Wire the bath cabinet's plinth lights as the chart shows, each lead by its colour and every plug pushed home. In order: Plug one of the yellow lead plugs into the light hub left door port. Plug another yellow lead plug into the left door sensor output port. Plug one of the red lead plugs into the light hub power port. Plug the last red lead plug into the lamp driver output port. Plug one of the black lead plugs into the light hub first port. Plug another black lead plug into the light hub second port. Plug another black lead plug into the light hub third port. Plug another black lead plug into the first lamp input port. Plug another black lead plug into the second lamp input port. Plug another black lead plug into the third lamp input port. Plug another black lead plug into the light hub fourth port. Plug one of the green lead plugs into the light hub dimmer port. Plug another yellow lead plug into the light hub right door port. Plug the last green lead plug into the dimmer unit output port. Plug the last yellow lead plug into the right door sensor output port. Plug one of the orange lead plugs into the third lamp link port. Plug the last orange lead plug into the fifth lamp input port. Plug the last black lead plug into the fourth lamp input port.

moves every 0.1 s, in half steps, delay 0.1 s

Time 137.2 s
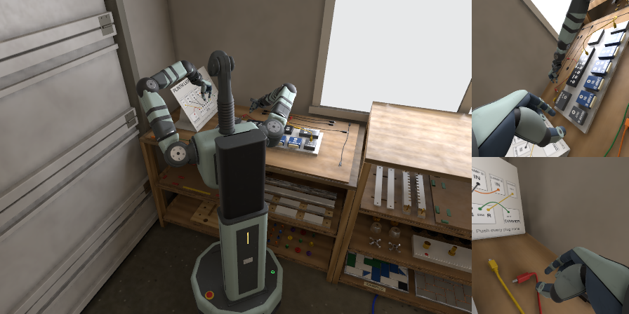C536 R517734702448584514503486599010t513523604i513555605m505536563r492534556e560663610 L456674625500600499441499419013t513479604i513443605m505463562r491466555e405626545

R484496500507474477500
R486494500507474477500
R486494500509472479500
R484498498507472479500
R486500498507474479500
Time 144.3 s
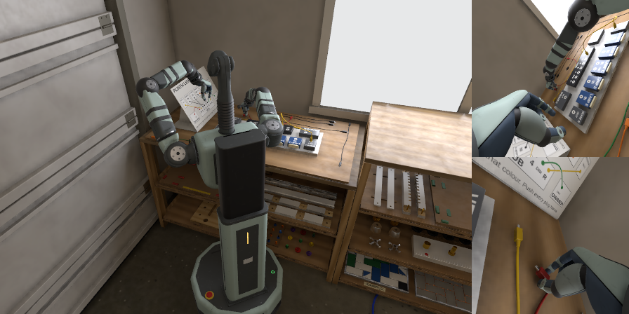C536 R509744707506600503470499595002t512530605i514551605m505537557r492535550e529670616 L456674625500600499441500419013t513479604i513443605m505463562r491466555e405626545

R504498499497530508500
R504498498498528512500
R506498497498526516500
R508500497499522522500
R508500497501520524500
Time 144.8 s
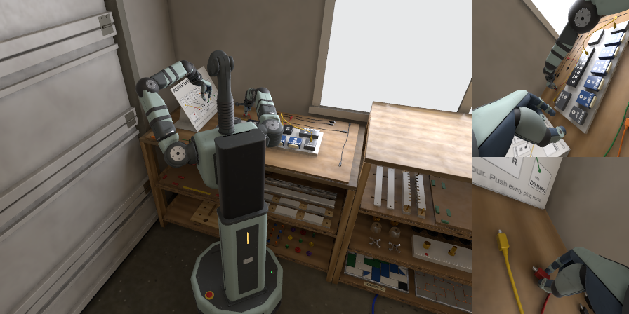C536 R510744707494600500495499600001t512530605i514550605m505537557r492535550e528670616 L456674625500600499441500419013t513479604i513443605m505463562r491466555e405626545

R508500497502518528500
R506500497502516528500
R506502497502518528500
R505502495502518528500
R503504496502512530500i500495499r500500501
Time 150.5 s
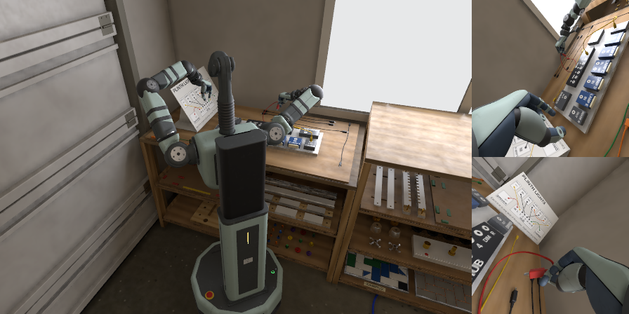C536 R562715678469591528433458561000t511550597i518526594m505539553r492537547e588656587 L456674625500600499441499419013t513479604i513443605m505463562r491466555e405627545

R532496466516480482500t502483507i496519511m500497509r500497509
R528498468518480482500t502484508i497517511
R524498469518480482500t502486506
R520496469516480482500t503491505i499507504e496486499
R520498469516480480500t503492504i499505502
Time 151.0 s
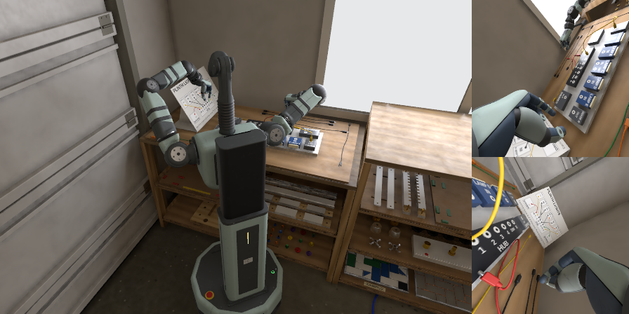C536 R571714671478590538417463541000t510545600i516533602m505536561r492534555e589654583 L456674625500600499441499419013t513479604i513443605m505463562r491466555e405627545

R522502469516480480500e489488507
R521504463516480482500t504490503i498508503m500500501
R521504459516480482500t507513492i503487492m500500499r500500498
R518506455516480482500t509525482i506476481m500500497
R514508454518480482500t509527481i506475479r500500497
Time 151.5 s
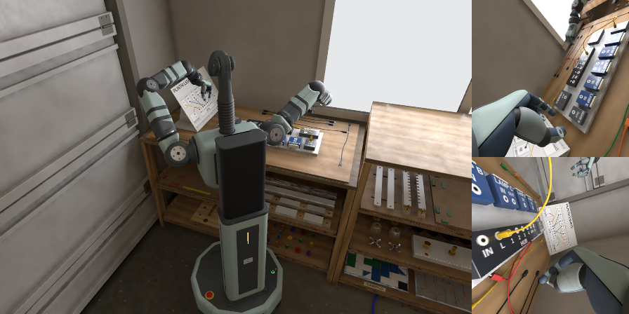C536 R577715662486587547405474520000t509544601i516532601m505536562r492534555e587649582 L456674625500600499441499419013t513479604i513443605m505463562r491466555e405626545

R506510453518480482500t505507497i501495497m500500497e484482504
R498512454516480482500t506507497i500501501m500500498r500500498
R488512451512482484500t506506498i500502502m500500498r500500498
R477512444512486486500t506510495i500498499r500500498
R465518444509488491500t506516488i502489490r500500498
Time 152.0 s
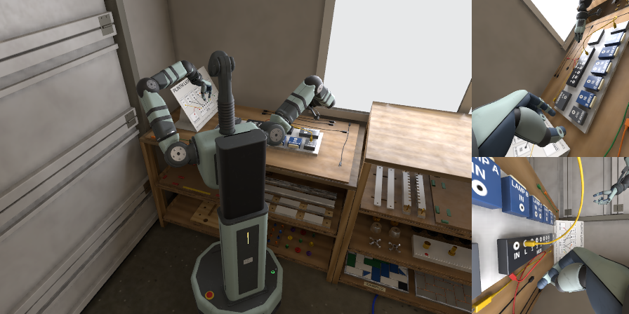C536 R577718649491580559401490498000t510551597i518522595m505540560r492534551e580640583 L456674625500600499441499419013t513479604i513443605m505463562r491466555e405627545

R457524449507492493500t506515489i503489490m500500498r500500498
R468530468503496496500t506516488i504486487r500501498
R484532486t505513491i503489490m500500498r500501498
R496520497
Rr500501499
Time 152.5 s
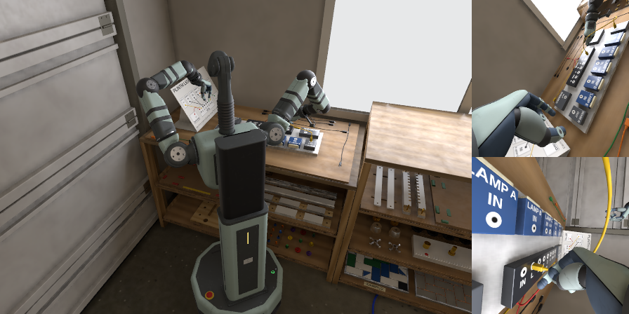C536 R570725641492578562400495493000t512555594i518521594m505542559r492535549e576638585 L456674625500600499441500419013t513479604i513443605m505463562r491466555e405627545

R498498496r500501499
hold
R500496498i502490491m500499499
R509486507496506501500t503503498i500499499m500499500r500500501
R518474514494512503500t499485506i496520509m500496502r500499504
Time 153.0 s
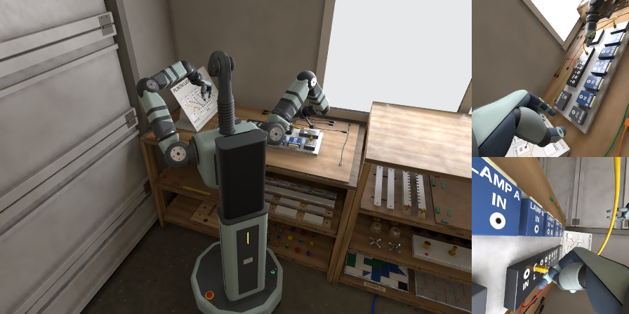C536 R570726641492578562400495493000t511555594i518521594m505543559r492536547e576639586 L456674625500600499441500419013t513479604i513443605m505463562r491466555e405627545

R525466521490520503500t501469510i495533511m500495504
R527466525486526504500t502473509i495531511r500498506e494490497
R524466529489530507500t504476506i496527507m500497501r500499505e490494503
R518470532491532511500m500498500
R516474530492532513500
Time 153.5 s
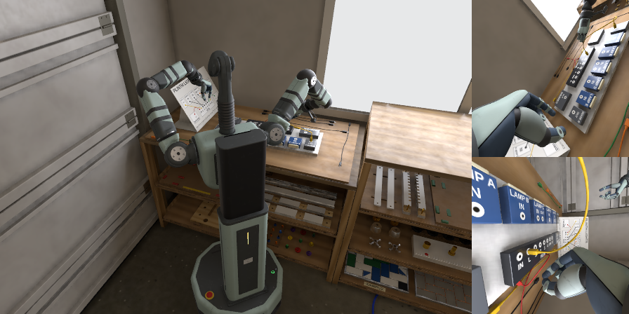C536 R577718647499584555401491513000t510530603i514548604m505538563r492534554e575636584 L456674625500600499441500419013t513479604i513443605m505463562r491466555e405626545

R515474526492532515500e498496500
R517476524494534515500e491498509
R517478526494534513500
R515482524492534513500e489498507
R511480523492534513500e483496510
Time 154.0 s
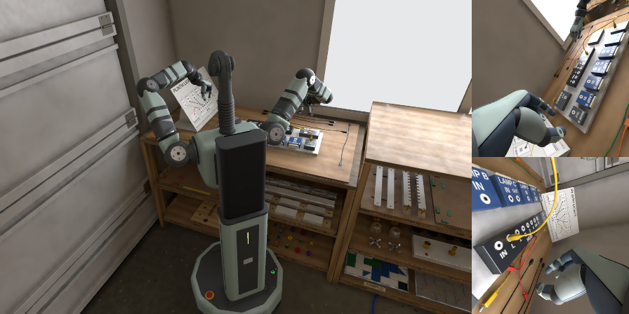C536 R582713655504588548412481543012t513522604i513557605m505537562r492534555e574635584 L456674625500600499441499419013t513479604i513443605m505463562r491466555e405626545

R510484519494532513500
R508486519494532513500
R506490517492532515500
R504492518494534515500
R504494516498534512500
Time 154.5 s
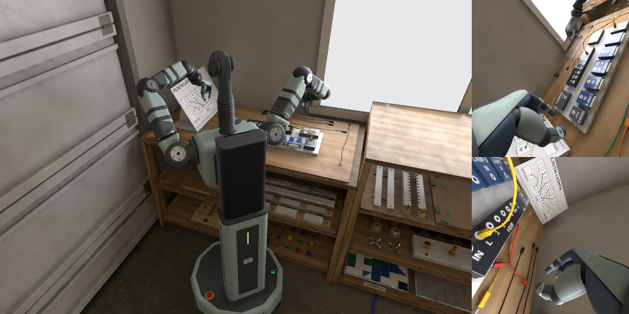C536 R585710661505592539432475569012t513522604i513557605m505537562r492534555e570633585 L456674625500600499441500419013t513479604i513443605m505463562r491466555e405626545

R504496512500534512500
R504496512502534512500
R501498510504534512500e470492514
R499498510504534512500e460494521
R498500512504534512500
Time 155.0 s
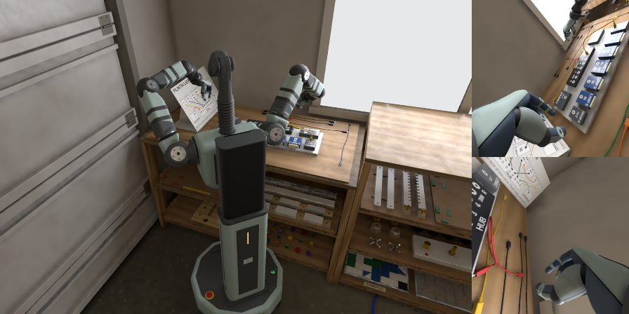C536 R586709665506593537460468586012t513522604i513557605m505537562r492534555e565630585 L456674625500600499441499419013t513479604i513443605m505463562r491466555e405626545

R496500515504534512500
R498502512502536512500
R498502512502536512500
R498502512504534512500
R495500511504534512500
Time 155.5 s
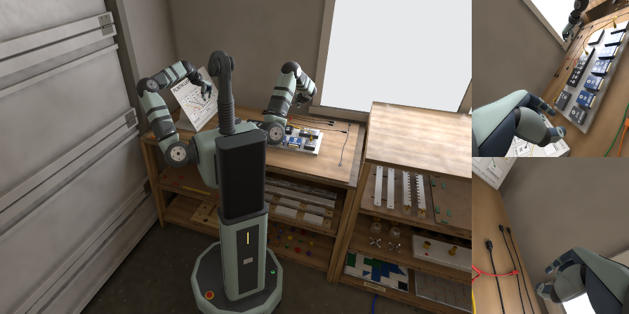C536 R586710669508593537494464593012t513522604i513557605m505537562r492534555e557628588 L456674625500600499441499419013t513479604i513443605m505463562r491466555e405626545

R495502511504534512500
R495500509504534512500
R493500509502534512500
R493500509502536512500
R493502509504536512500
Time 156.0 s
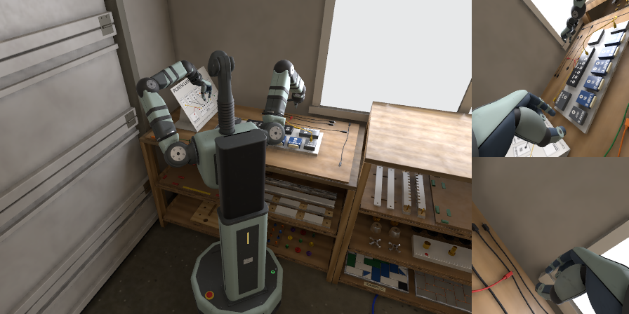C536 R584711673509593537531463588012t513522604i513557605m505537562r492534555e547627591 L456674625500600499441499419013t513479604i513443605m505463562r491466555e405626545

R493502507504534512500
R495504507504534512500
R495504507508534513500
R495504505510534515500
R494506503512532515500
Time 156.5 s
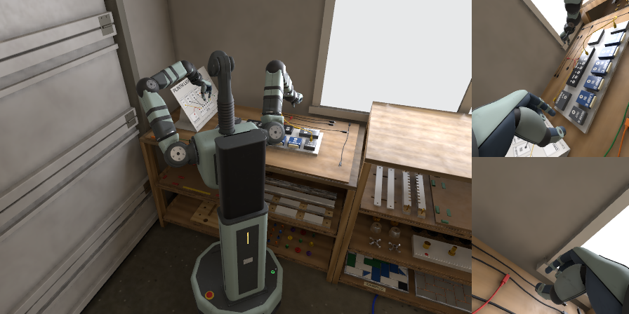C536 R583712675510592537558464573012t513522604i513557605m505537562r492534555e541628594 L456674625500600499441499419013t513479604i513443605m505463562r491466555e405626545

R492508503512532513500
R495512505512532513500
R495512505512532515500
R494512503512532515500
R494512501512532513500
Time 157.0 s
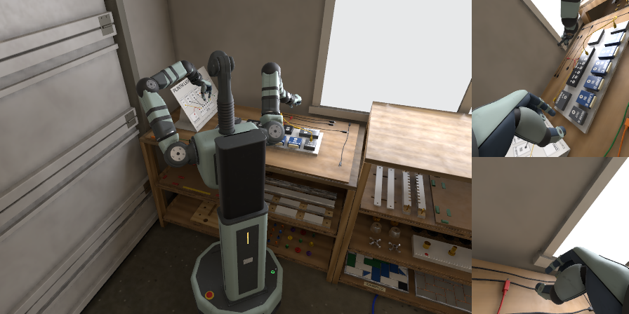C536 R582715677510589544581467548012t513522604i513557605m505537562r492534555e537632598 L456674625500600499441499419013t513479604i513443605m505463562r491466555e405626545

R494512501512532513500
R494514503512532515500
R496516502512532515500
R496518502512532515500
R496518502512530515500
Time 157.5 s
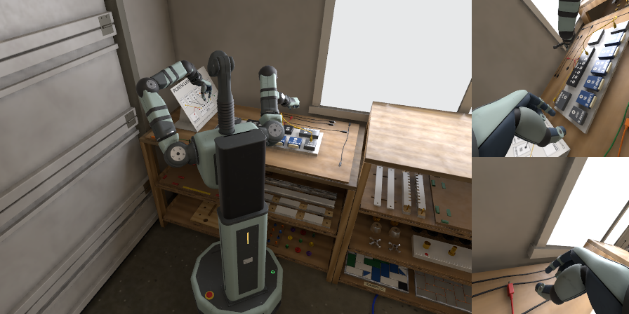C536 R581719679513585550595475518012t513522604i513557605m505537562r492534555e534638603 L456674625500600499441500419013t513479604i513443605m505463562r491466555e405626545

R496520502514530514500
R498524502514530516500
R498526502516528516500
R501526504516526516500
R501526504514524514500
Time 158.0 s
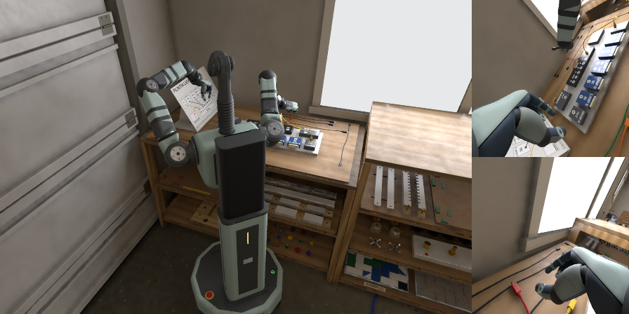C536 R581726680516580557599489489012t513522604i513557605m505537562r492534555e534645607 L456674625500600499441500419013t513479604i513443605m505463562r491466555e405626545

R501520504511520511500
R498514502507514509500
R498506498
R498500496502502502500
hold
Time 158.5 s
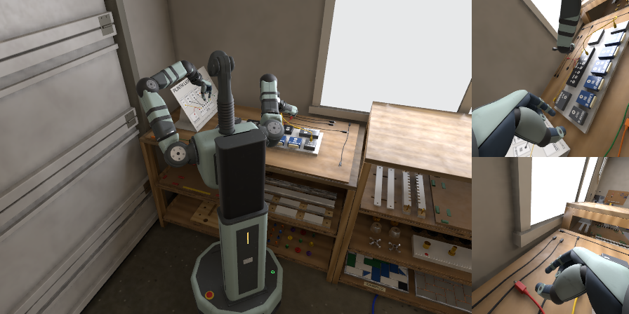C536 R581731682517577561596500473012t513522604i513557605m505537562r492534555e535650610 L456674625500600499441499419013t513479604i513443605m505463562r491466555e405626545

hold
hold
R500498498
R500498502t500501500i500498500
R499500506502502502500t501506499i501493499m500500499r500500499
R498506512506506503500t500501500i500498500m501500500r500499500
